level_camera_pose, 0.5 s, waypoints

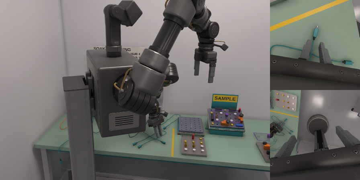R 311 325 1109, 0 100 0, 29 0 -96, 110. L 158 832 1473, 24 94 -24, -68 -1 -73, 23. Base. Camera 883, 0 33 94, 100 0 0
R578581527500600500529500404110 L540708618524594476432499427023 B500500500

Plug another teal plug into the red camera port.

R577581527500600500529500404110 L546717613515598485431500428023
